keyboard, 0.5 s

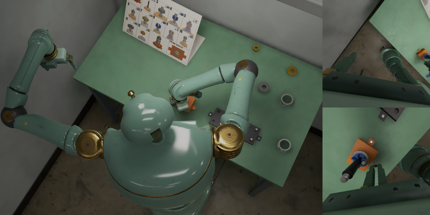R -51 1598 574, 0 100 0, 29 0 -96, 10. L -539 1298 657, 0 100 0, 100 0 0, 110. Base. Camera 2548, -9 94 34, 100 9 0

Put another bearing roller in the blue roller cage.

R> a15 f2 w39 e6 x10
